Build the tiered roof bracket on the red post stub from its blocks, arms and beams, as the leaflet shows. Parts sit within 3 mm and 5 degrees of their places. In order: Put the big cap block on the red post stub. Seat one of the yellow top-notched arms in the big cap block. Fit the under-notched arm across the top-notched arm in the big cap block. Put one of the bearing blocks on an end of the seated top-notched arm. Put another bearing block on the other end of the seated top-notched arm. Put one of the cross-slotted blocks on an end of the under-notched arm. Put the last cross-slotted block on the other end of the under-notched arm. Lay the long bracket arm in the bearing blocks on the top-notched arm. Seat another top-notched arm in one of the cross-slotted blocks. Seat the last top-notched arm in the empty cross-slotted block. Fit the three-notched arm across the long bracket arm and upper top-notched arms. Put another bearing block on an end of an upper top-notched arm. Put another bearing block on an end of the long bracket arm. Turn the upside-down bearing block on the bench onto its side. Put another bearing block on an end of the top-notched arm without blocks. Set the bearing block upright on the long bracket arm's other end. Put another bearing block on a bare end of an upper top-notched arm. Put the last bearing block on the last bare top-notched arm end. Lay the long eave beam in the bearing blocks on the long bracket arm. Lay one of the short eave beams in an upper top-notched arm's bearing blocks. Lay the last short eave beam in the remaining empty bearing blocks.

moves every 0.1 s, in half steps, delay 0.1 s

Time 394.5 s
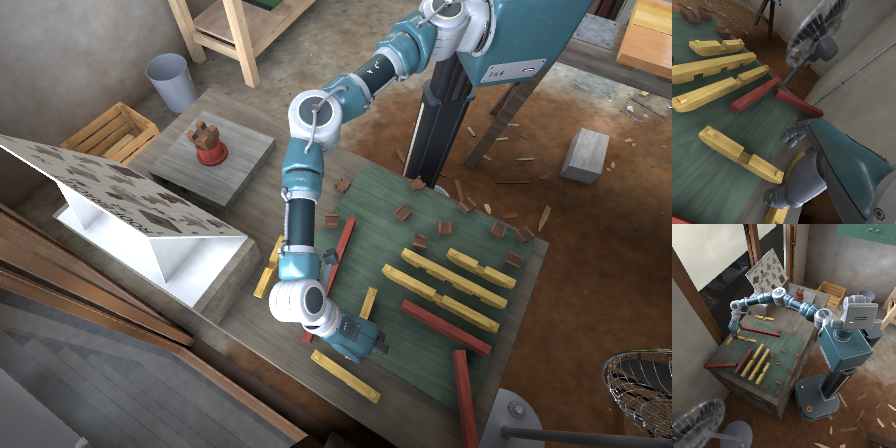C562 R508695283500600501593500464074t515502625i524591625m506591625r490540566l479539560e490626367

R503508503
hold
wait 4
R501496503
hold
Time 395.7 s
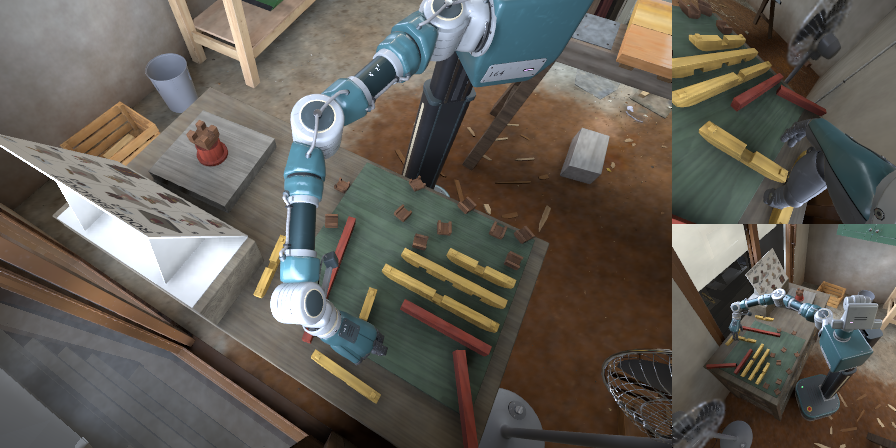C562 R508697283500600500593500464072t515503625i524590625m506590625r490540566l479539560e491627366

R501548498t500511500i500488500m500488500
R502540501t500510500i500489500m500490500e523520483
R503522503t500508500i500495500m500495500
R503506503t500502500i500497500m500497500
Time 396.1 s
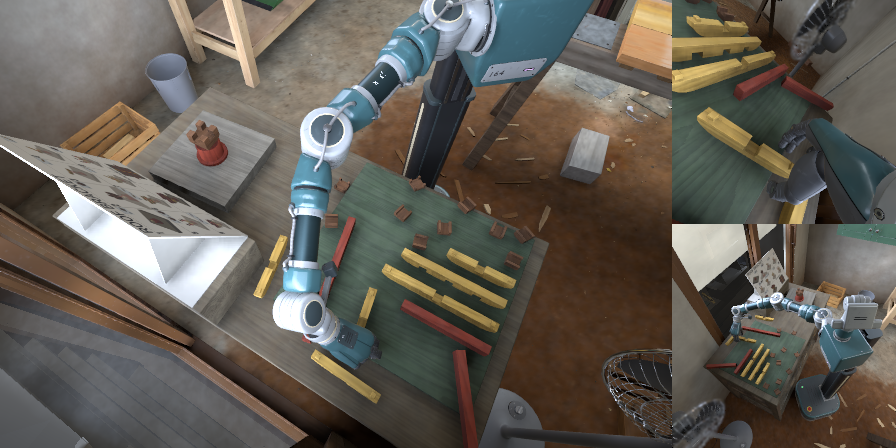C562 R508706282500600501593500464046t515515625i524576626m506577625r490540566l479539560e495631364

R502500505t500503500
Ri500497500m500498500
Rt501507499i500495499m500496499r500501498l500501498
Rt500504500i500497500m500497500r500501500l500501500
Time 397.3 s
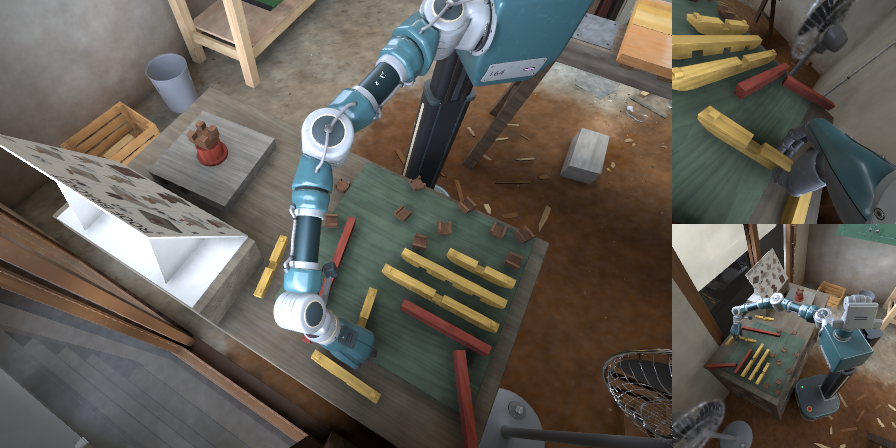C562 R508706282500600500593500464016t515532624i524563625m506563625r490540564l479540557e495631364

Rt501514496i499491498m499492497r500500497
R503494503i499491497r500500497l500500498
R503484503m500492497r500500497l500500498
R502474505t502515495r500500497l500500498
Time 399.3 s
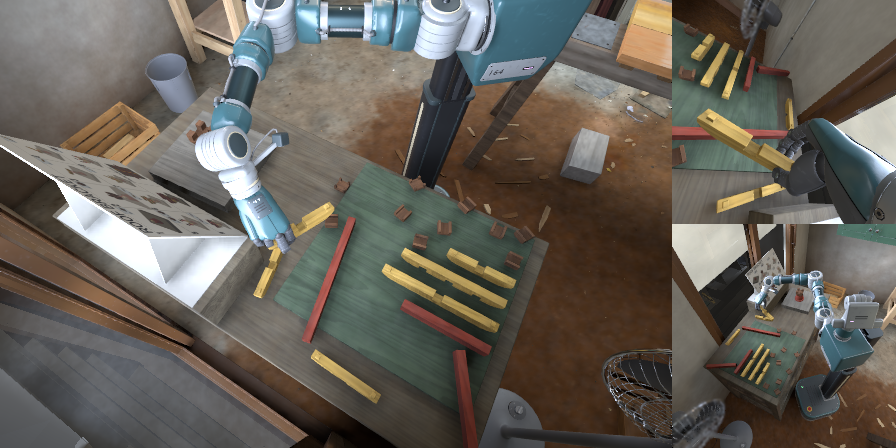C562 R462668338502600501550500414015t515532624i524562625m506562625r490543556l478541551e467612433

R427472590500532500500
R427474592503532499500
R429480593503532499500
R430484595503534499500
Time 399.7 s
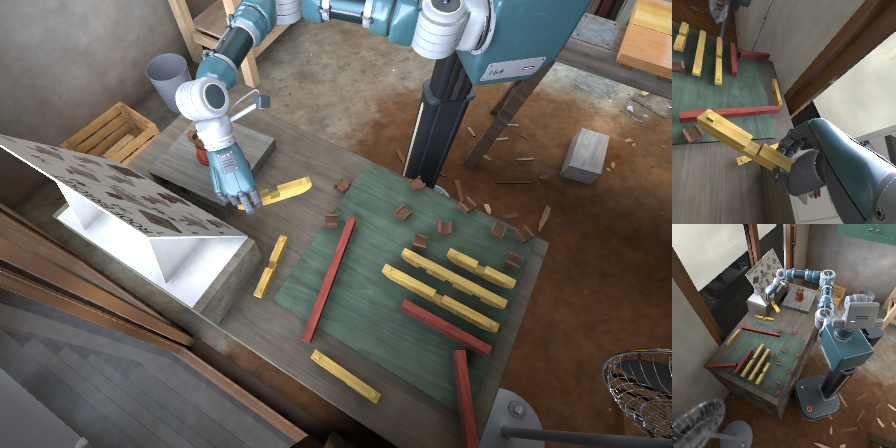C562 R446663358503600501528500404015t515532624i524562625m506562625r490543556l478542551e471610451

R429486597501534498500
R427486597500534500500
R425490596500532500500
R424494593503532499500
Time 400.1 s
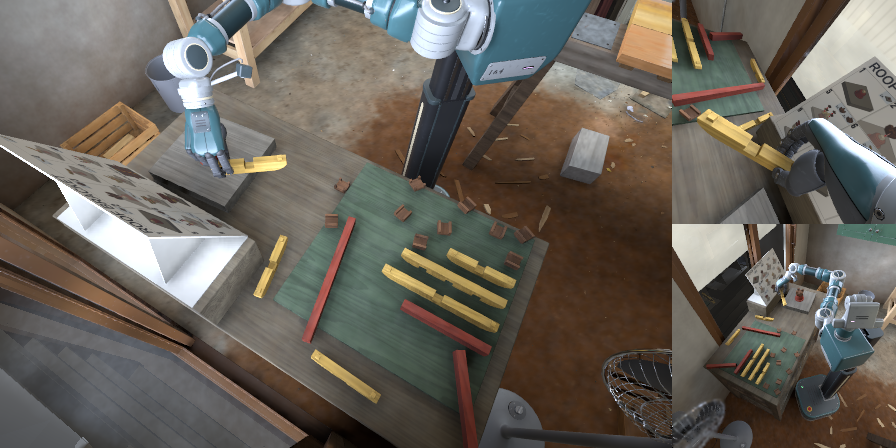C562 R432661377503600500506500400015t515532624i524562625m506562625r490543556l478542551e477608465

R425496591501534498500
R425498591500534500500
R424502593502534501500
R424504593503532499500
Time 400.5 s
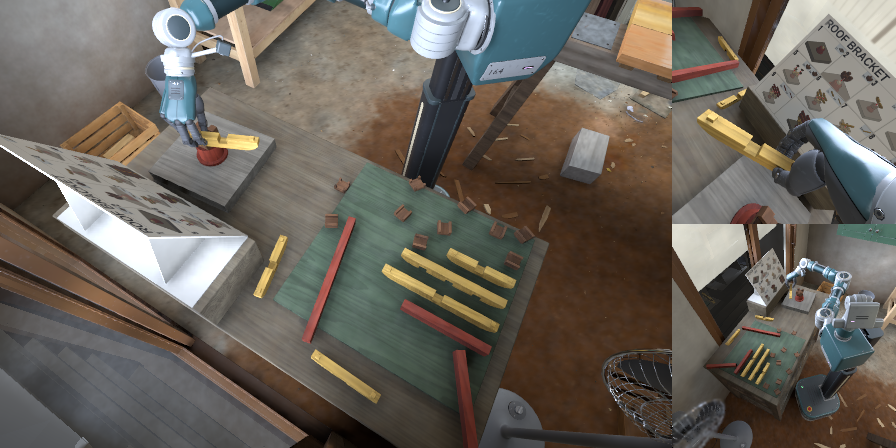C562 R415661397505600499481500402015t515532624i524562625m506562625r490543556l478542551e481609471

R425504591500532500500
R429506586500532500500
R445512571500526500500
R464518550502518501500
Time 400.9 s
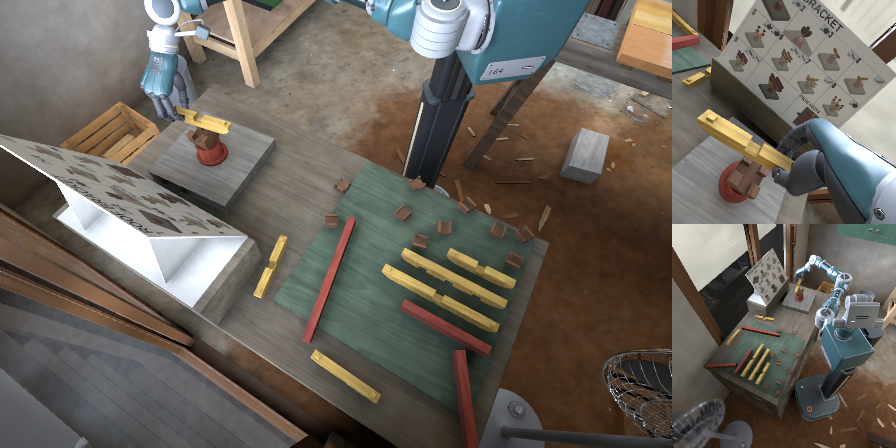C562 R399663417505600497458500409015t515532624i524562625m506562625r490543556l478542551e481612471

R483526523502510501500
R497532503
R501526496
R503514497
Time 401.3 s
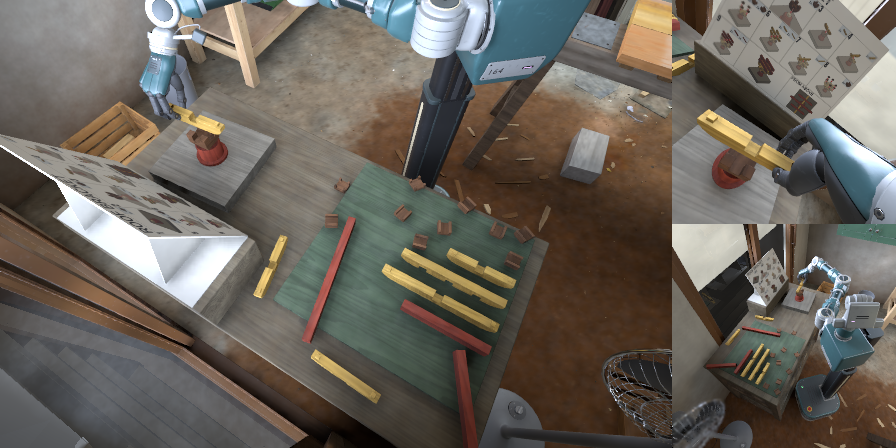C562 R397669419505600498456500410015t515532624i524562625m506562625r490543556l478541551e480615470

R504506500
hold
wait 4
R503498497
R505498493
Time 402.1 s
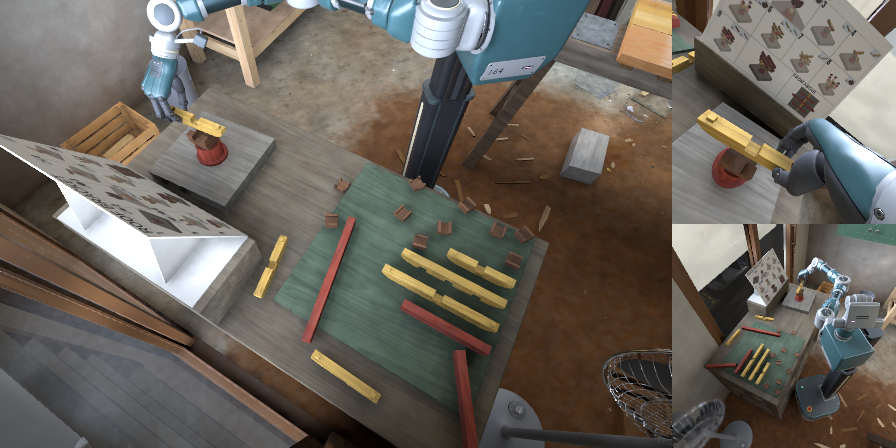C562 R397670419505600498456501410015t515532624i524562625m506562625r490543556l478541551e480616470

hold
hold
hold
R504502500498502499500
R506508500496502499500
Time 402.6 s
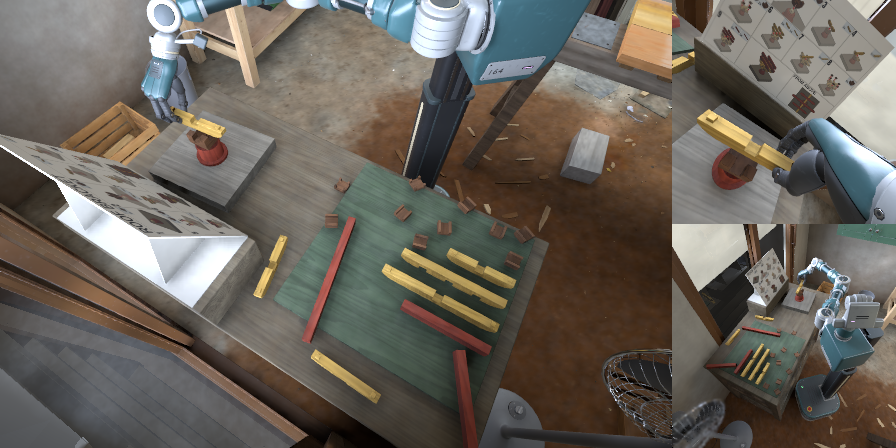C562 R397670419505600498456500410015t515532624i524562625m506562625r490543556l478541551e480616470

R506510500498502499500
R504508500
R503506499
R503506499
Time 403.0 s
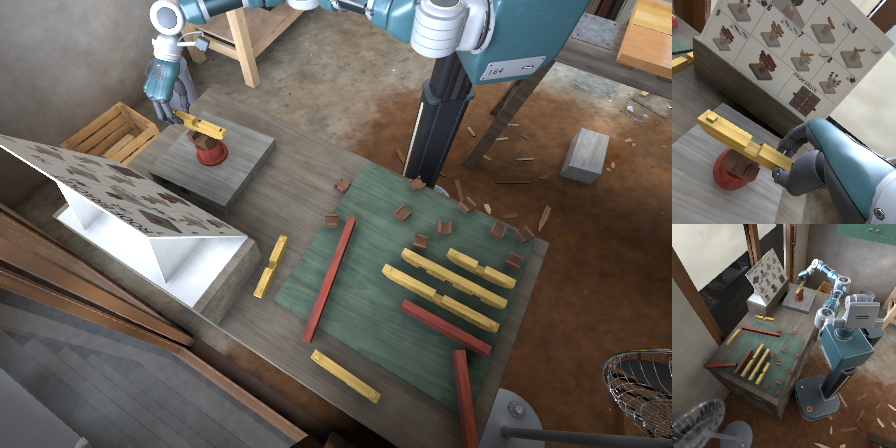C562 R397672419506600497455500411015t515532624i524562625m506562625r490543556l478542551e480617471

hold
hold
hold
hold
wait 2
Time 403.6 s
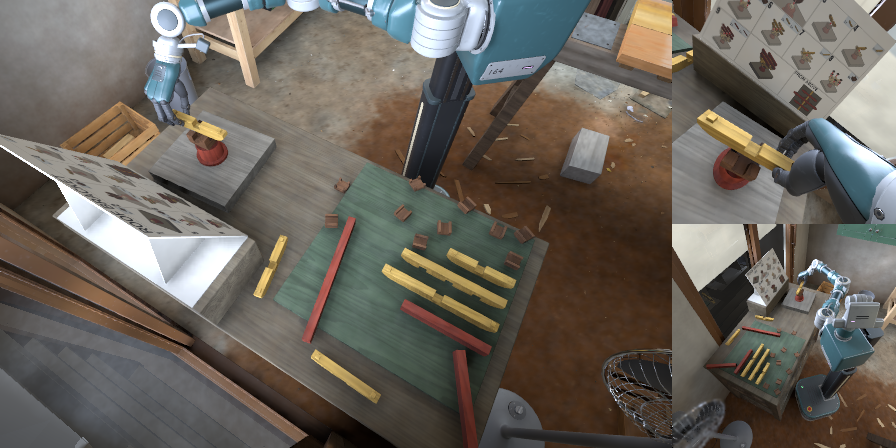C562 R397673419506600497455500411015t515532624i524562625m506562625r490543556l478542551e480618471

R504500501499500497500
R504502501
R503504499500500500500
R503504497
R503504497
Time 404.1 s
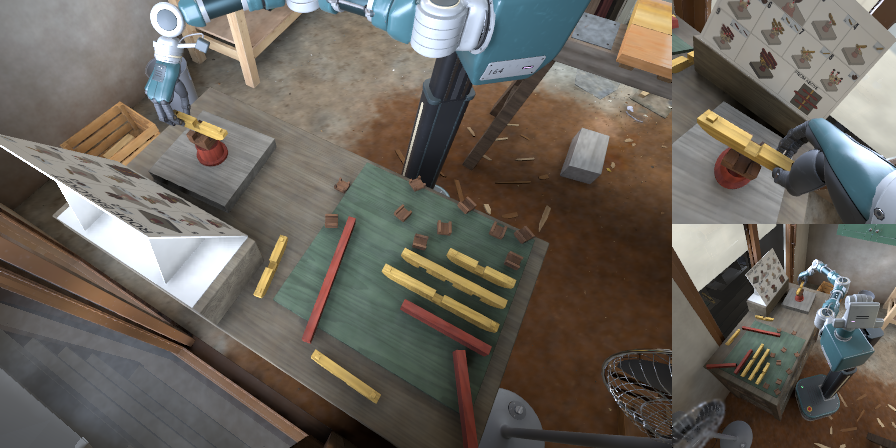C562 R397674419507600496455500411015t515532624i524562625m506562625r490543556l478542551e480618470

hold
R503500499
hold
hold
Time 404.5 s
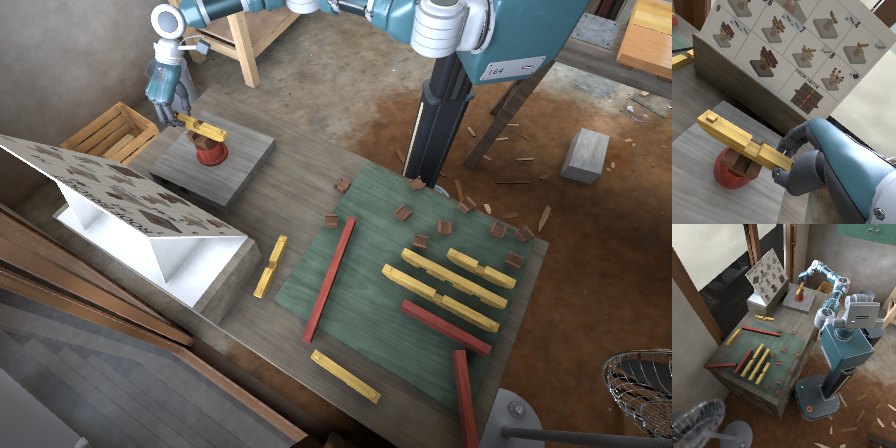C562 R397674419506600496455500411015t515532624i524562625m506562625r490543556l478542551e480619470

hold
R503504497
R503510497
R504512500
R504510501
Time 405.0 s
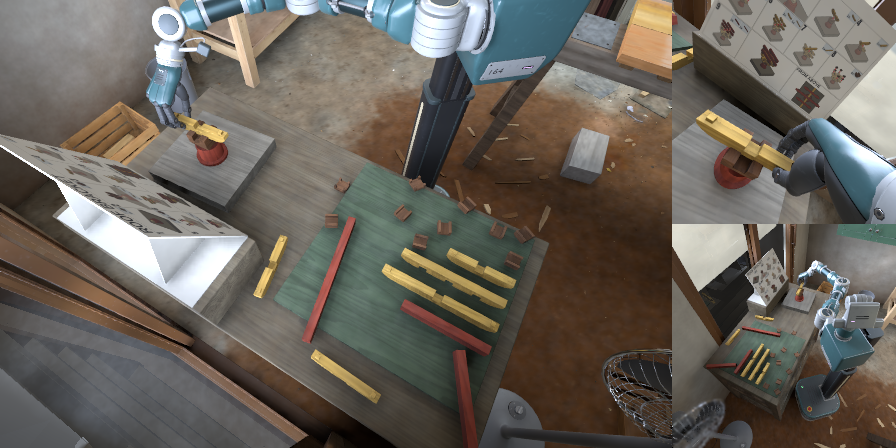C562 R397676419506600496455500411015t515532624i524562625m506562625r490543556l478542551e480620470

R504508501
R503506499e495502490
Re493500489
R503500497
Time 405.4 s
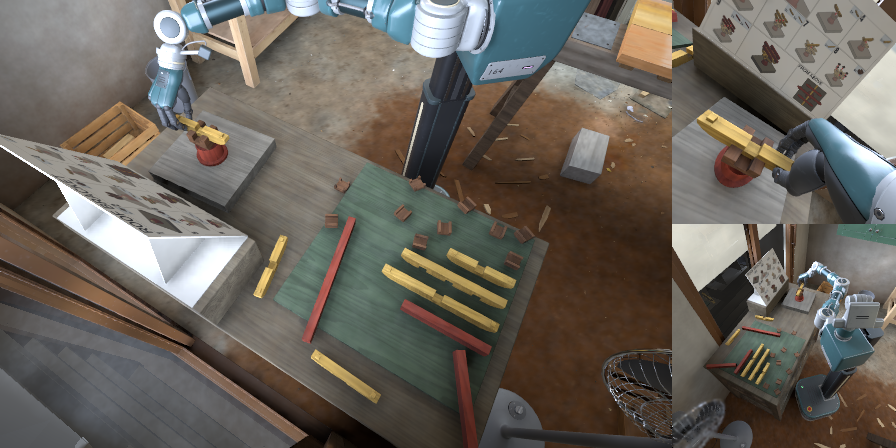C562 R397678420506600496455500411015t515532624i524562625m506562625r490543556l478541551e480620470

hold
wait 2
Rt501508498i499496499m500497499
R503500497t499500500i500499500m500499500
Rt500499500i500501500m500501500
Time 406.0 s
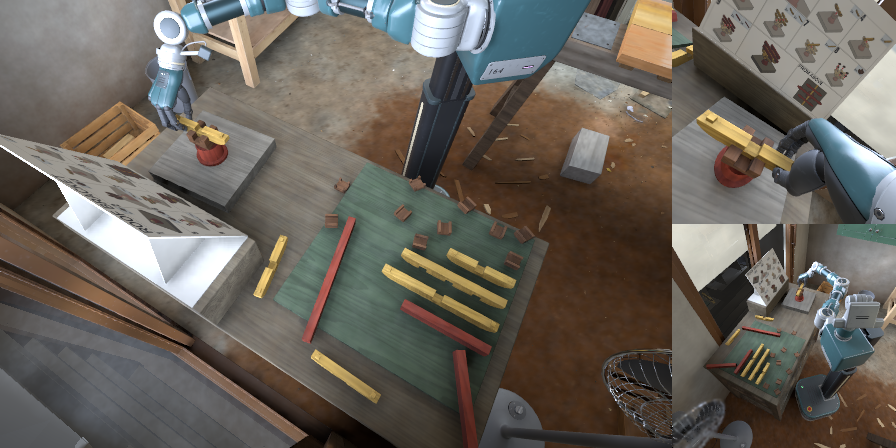C562 R397678419506600496455500411016t515532624i524562625m506562625r490543556l478542551e480620470

R505498498t500499500i500502500m500502500
R505496498t500499500i500503500m500503500
R505492498t500498500i500503500m500503500
R504470500t500491500i500508500m500508500r500498504l500499501
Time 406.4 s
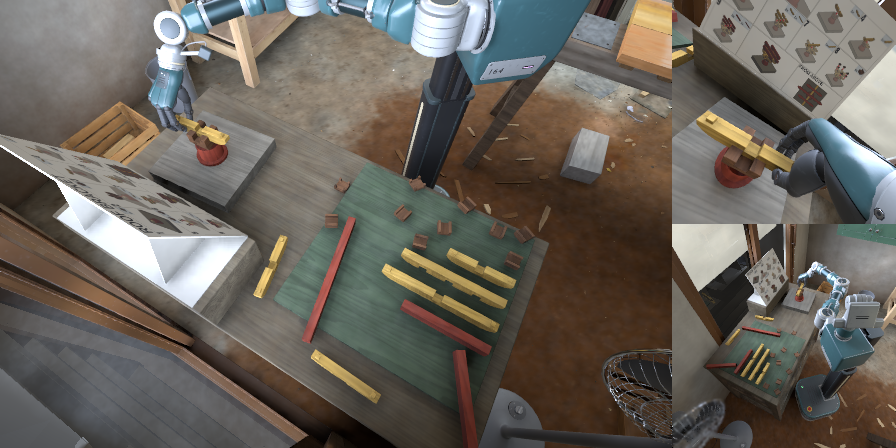C562 R397678419507600496455500411020t515529624i524565625m506565625r490543556l478541551e480620470

R506448500t500490500i500510500m500509500r500499503l500498505
R512446490r500498507l500499504
R521454472t501496500m500504500
R537454441r500500504l501500502
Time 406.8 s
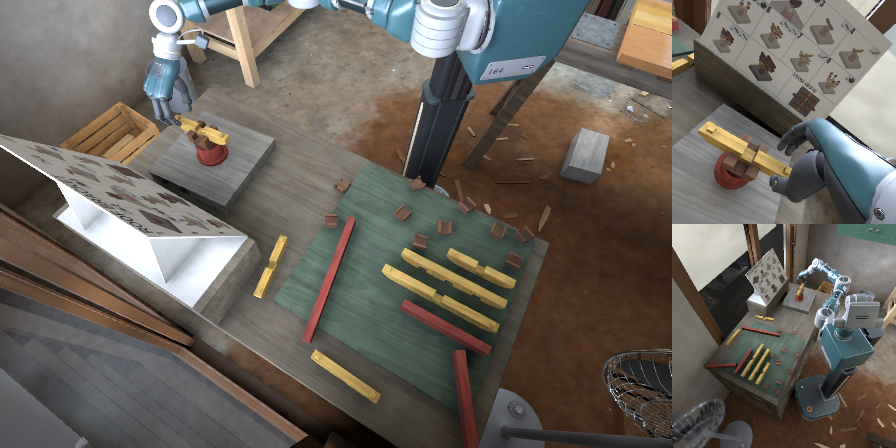C562 R399668418506600496455500411039t514520624i524575625m506574625r490541561l478540555e481614472

R554450418501502503500r500500502e508452507
R566448403t500499500r500500502l500500502e504442500
R570448400500502500500l500500502
R571450396500502500500r500500502
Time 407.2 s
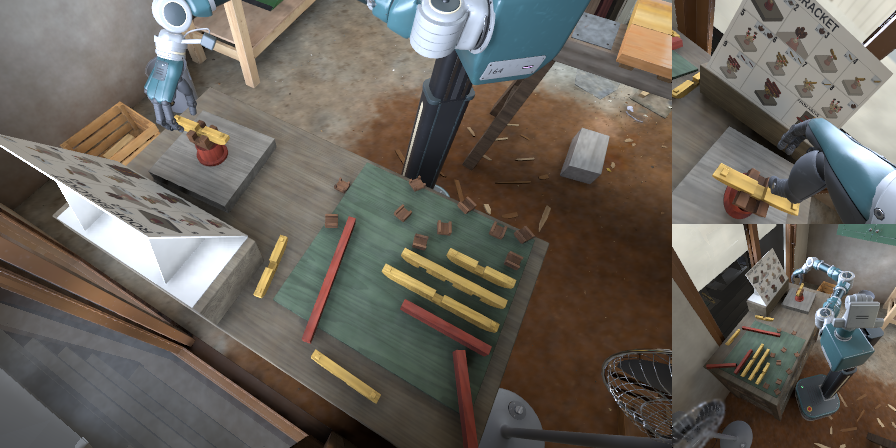C562 R412657398505600497453500411042t515518624i524575625m506575625r490541565l478540558e483602473

R570452394
R571454392499502502500l500500501
R570456394
R570464394500502500500l500499501e487446444
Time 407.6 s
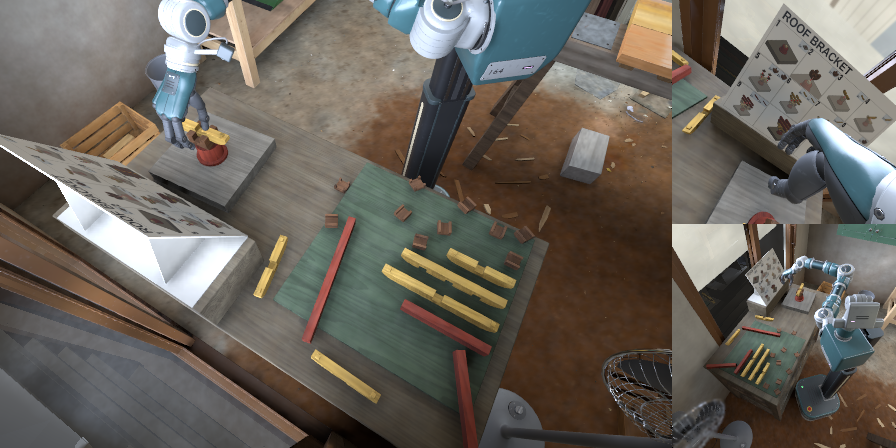C562 R425648378504600497452500412042t515518624i524575625m506575625r490541566l478540559e482590466

R571476392502504501500e484452434
R573484391e484458428
R576490390499502502500l501500500e484468423
R574500389
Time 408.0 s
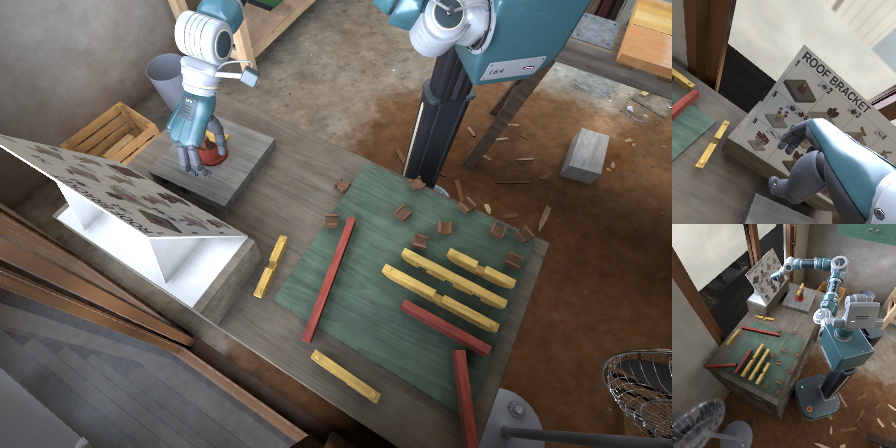C562 R439643355503600499451500413042t515518624i524575625m506575625r490541566l478539560e479580451

R574510389500502500500
R573518391500504500500
R574526393
R575536398499502502500
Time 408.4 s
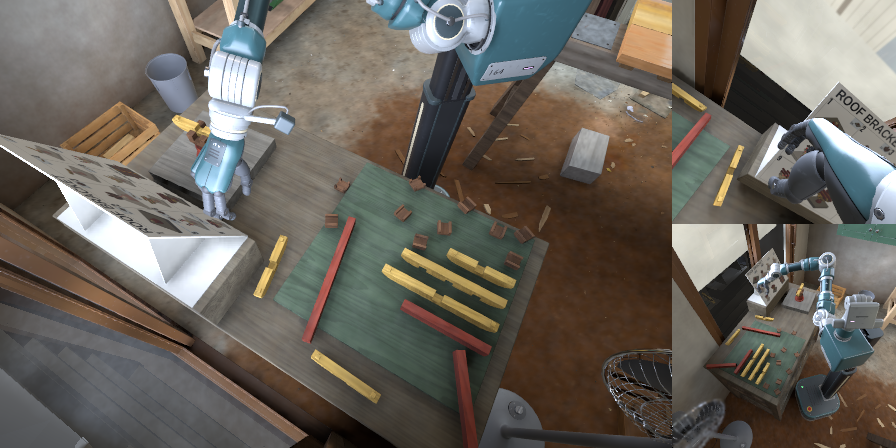C562 R455646331503600499449501414042t515518624i524575625m506575625r490541567l479539560e475580431

R574544400499502502500
R568550404499502502500
R562552410
R550546425
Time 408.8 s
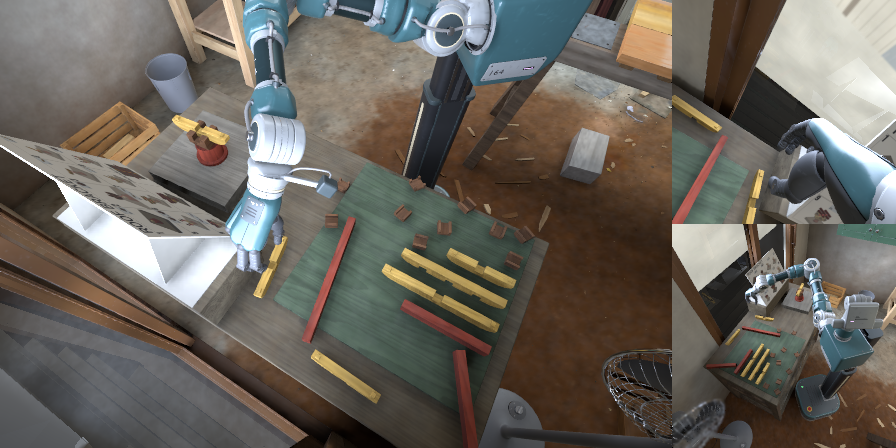C562 R470656310502600500448501415042t515518624i524575625m506575625r490541567l479539560e470599411

R538538439499502502500e506686427
R535534447e528668427
R542536439499502502500
R552550425
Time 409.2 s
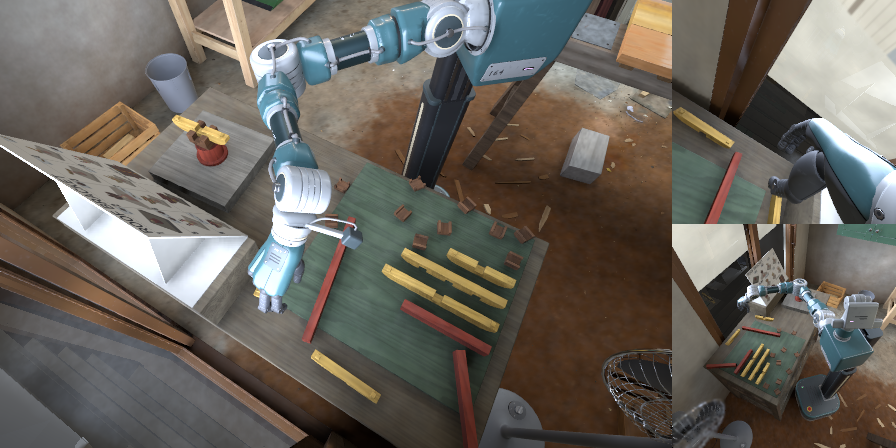C562 R477665296502600500447501415042t515518624i524575625m506575625r490541567l479539560e474633396

R563562413
R562572410499500502500
R551578421
R534582451499500502500
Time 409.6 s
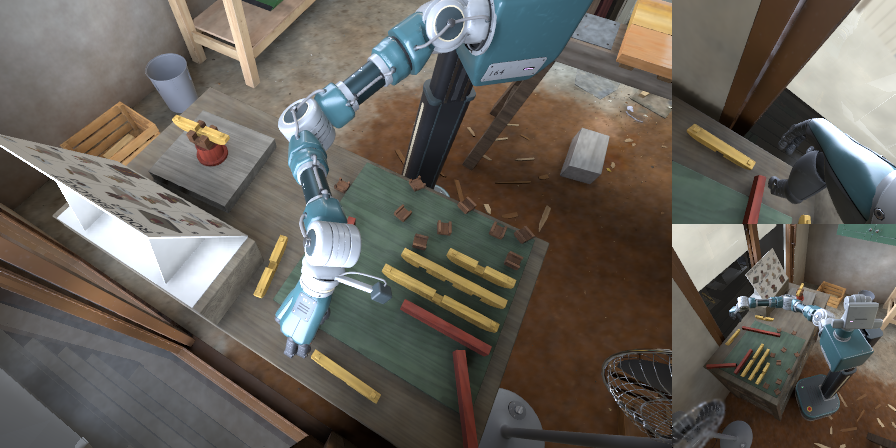C562 R491681275501600501446501416042t515518624i524575625m506575625r490541567l479539560e489648377

R517580479
R506572496
R501558503
R501532503
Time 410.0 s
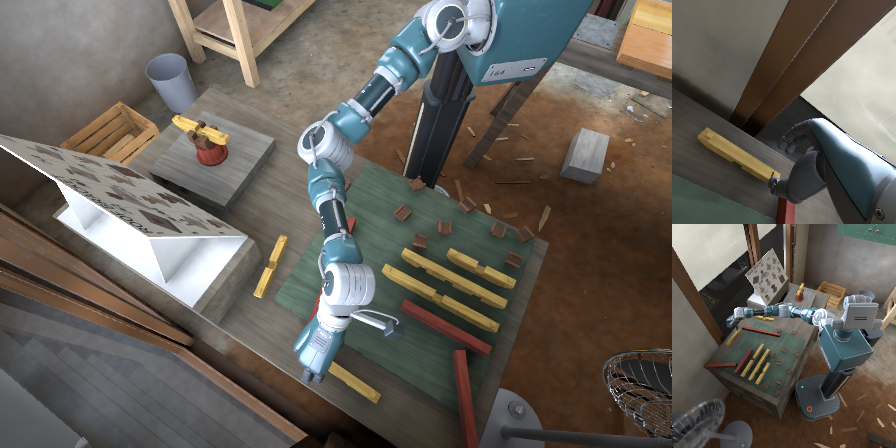C562 R493696272501600501446501416042t515518624i524575625m506575625r490541567l479539560e494654376

hold
hold
hold
hold
hold
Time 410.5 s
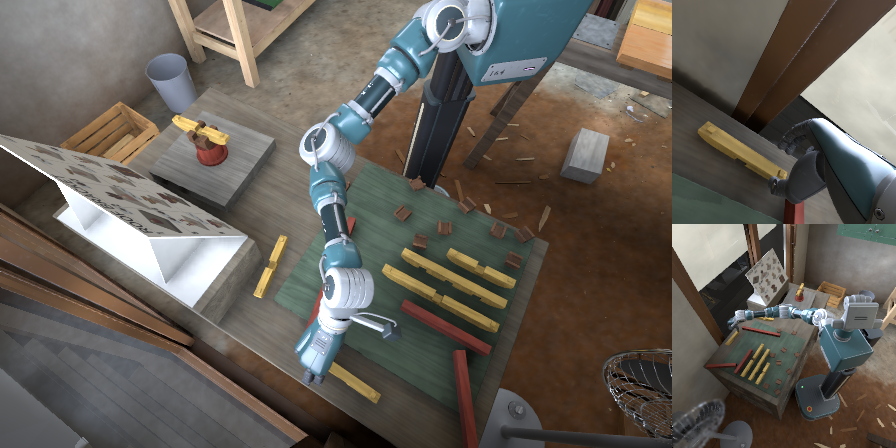C562 R493698272500600501446501416042t515518624i524575625m506575625r490541567l479539560e494654376

hold
R500496504
R500496506
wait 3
R502520507
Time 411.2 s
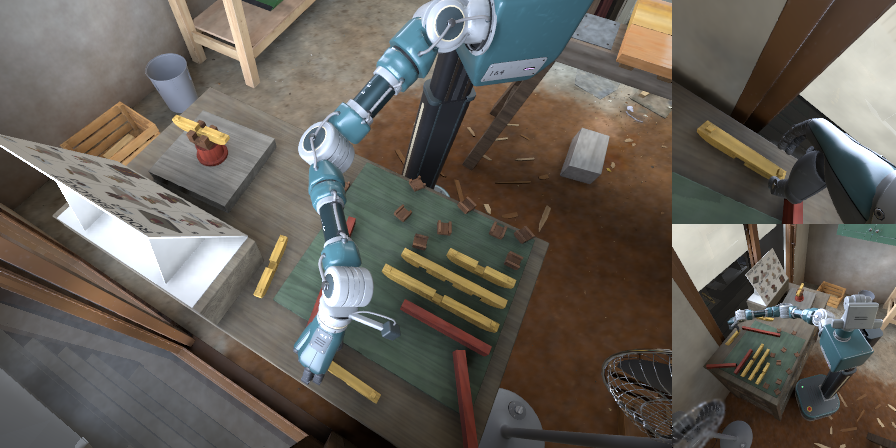C562 R492698273501600501446501416042t515518624i524575625m506575625r490541567l479539560e494654377

R503540510499502502500
R503550510
R502544505
R500526504
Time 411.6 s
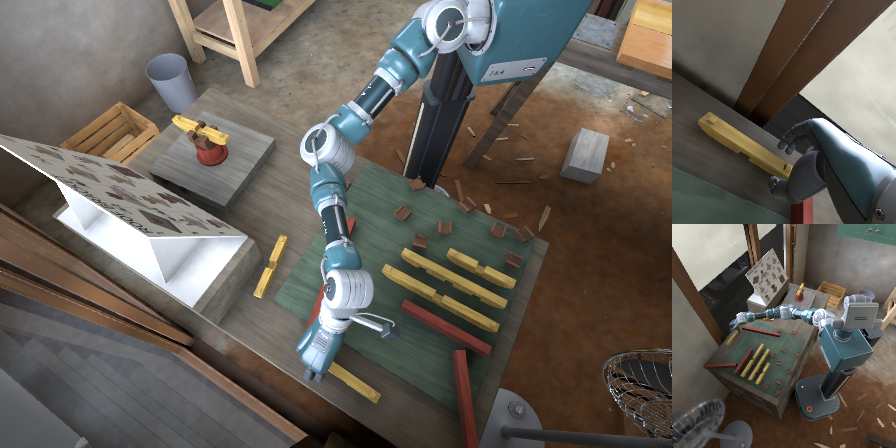C562 R492706274500600500445500416042t515518624i524575625m506575625r490541567l479539560e495658378

R503508503
hold
hold
Rt500503500i500498500m500498500
Rt500508500i500492500m500492500
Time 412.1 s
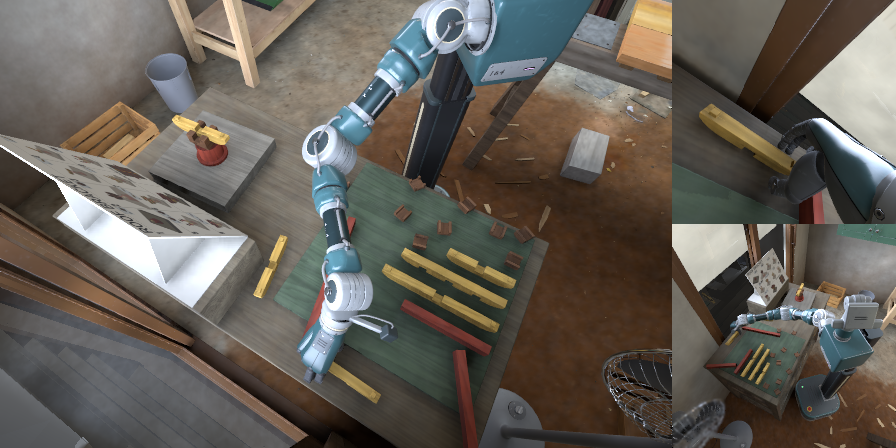C562 R493709274500600500445500416041t515519624i524575625m506575625r490541567l479539560e495658378

Rt500512500i500489500m500489500
Rt500511500i500488500m500489500
Rt500511500i500489500m500489500
Rt500502500i500499500m500499500r500500499
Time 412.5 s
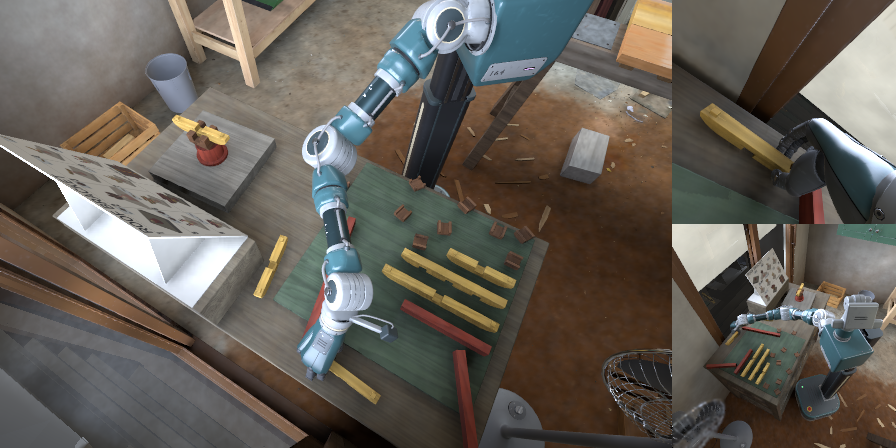C562 R492709274500600500445500416017t515530625i524562626m506562626r490541567l479539560e495658378

Rt501507497i499497498m500498498r500500497l500500498
Rt501514494i498495497m500496497
R501498503t501515494i498493497m500494497r500500497l501500497
Rt501515496i499492498m499493498r500500497
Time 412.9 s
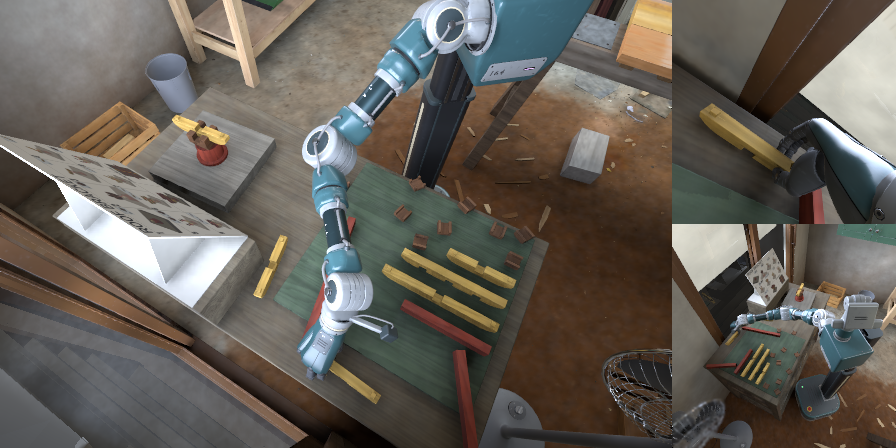C562 R493709274500600500445500416015t515532623i523563625m507563624r490541564l479539557e495658378

R501496503t501514496r500500497l501501497
R501486503r500500497
R501472503m500493497r500500497l500500498e493486497
R502462501l500500498
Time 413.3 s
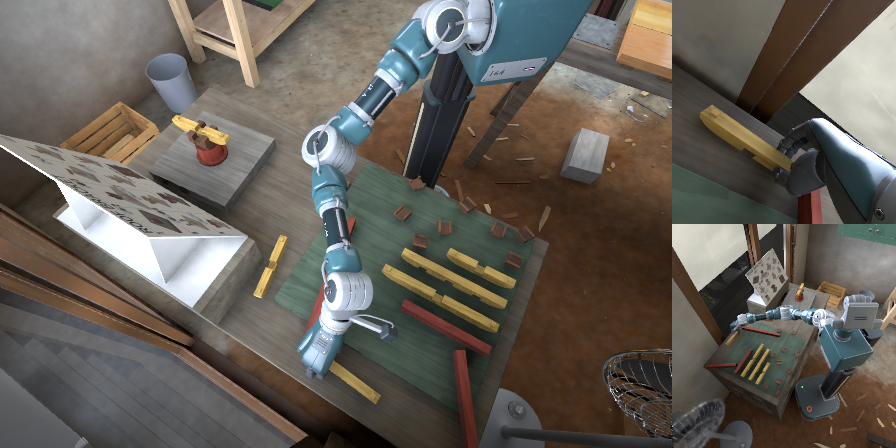C562 R492706274500600500445500416015t515532624i524563625m506562625r490540560l479540554e494657378

R499456502r500501497l500500498
R496452511500502500500
R488450527498508499500
R472450558499516497500r499501498l500501499
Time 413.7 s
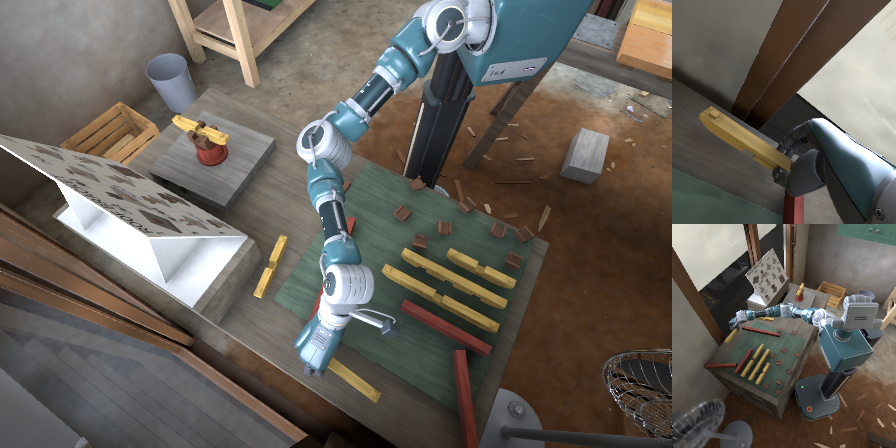C562 R491697276500600500443500418015t515532624i524563625m506562625r491541557l479540552e491653380

R457450586501522498500
R450448599500526500500
R449450601500528500500r500501499l500501499e436432574
R455456592501526498500
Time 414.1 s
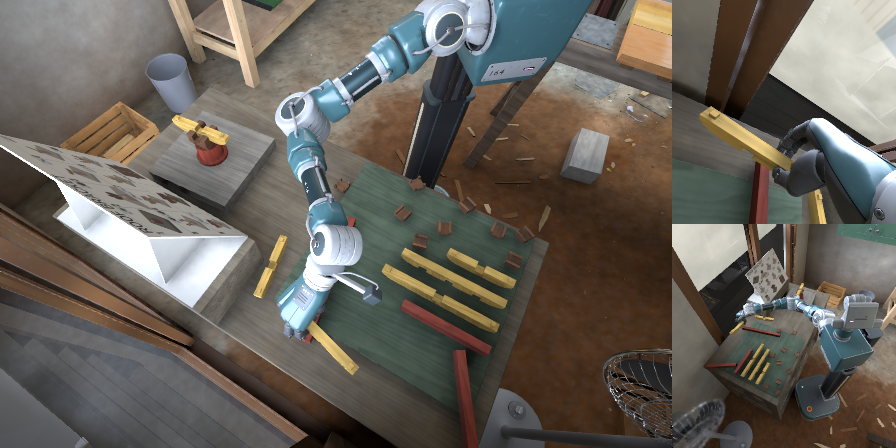C562 R479685298500600499427499431015t515532624i524563625m506562625r490542556l478541551e477643395

R459462581501522498500
R462468571501520498500
R470472563501516498500
R476474557500514500500e498320512
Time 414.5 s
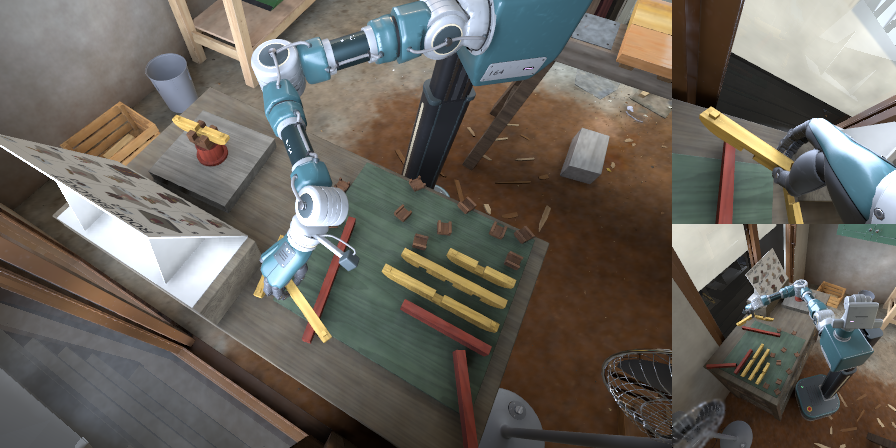C562 R472680311501600499420500441015t515532624i524563625m506562625r490543556l478542551e469614405

R477474555500516500500e512368513
R469474565501518498500
R457468586501522498500
R450460603500528500500
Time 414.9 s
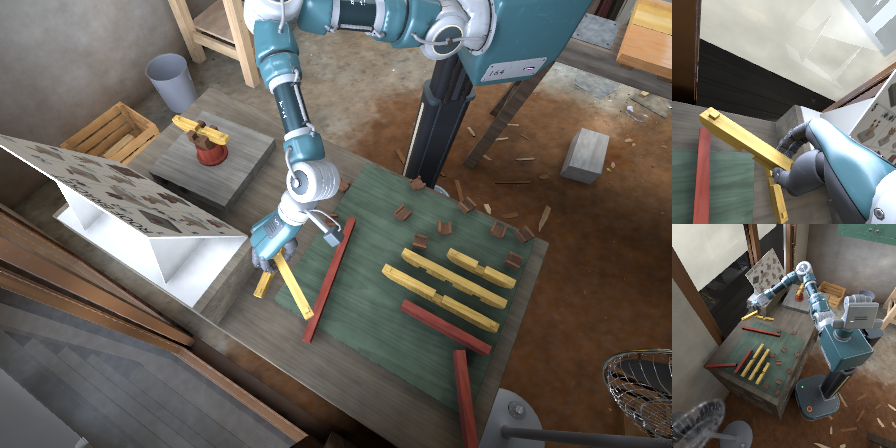C562 R466675324501600498412500452015t515532624i524563625m506562625r490543556l478542551e473587411

R448458611500530500500
R448460611500530500500
R448462611500528500500e538432559
R450466609501528498500e538440557
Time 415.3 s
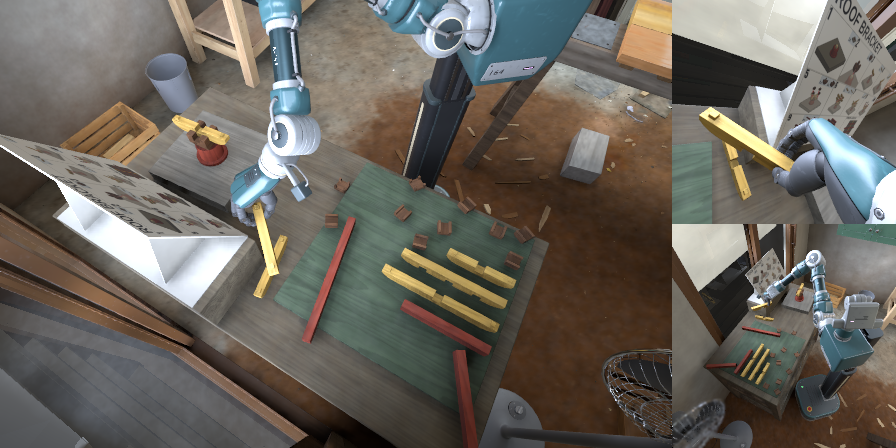C562 R454666348501600497404500472015t515532624i524562625m506562625r490543556l478542551e481569424

R451466608501530498500
R449466607500530500500
R448468609500530500500
R448470611500528500500
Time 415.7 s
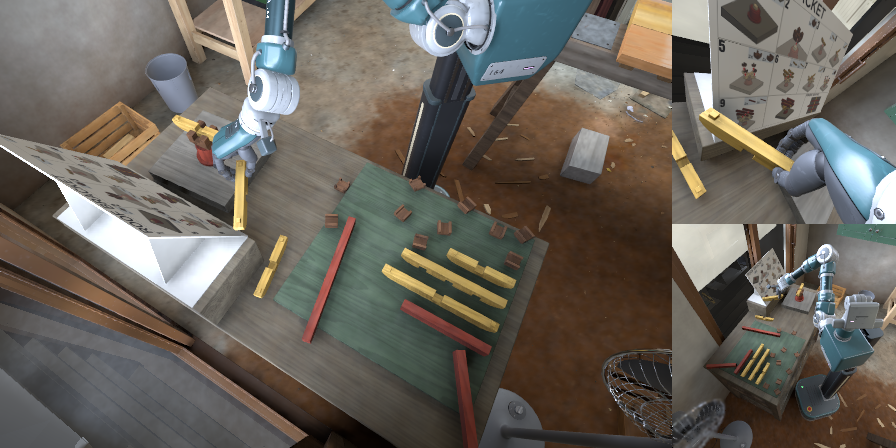C562 R443660371501600496400501494015t515532624i524563625m506562625r490543556l478542551e489559437

R446470614500528500500
R444472614499530502500
R442474608501530503500
R447478595502528501500
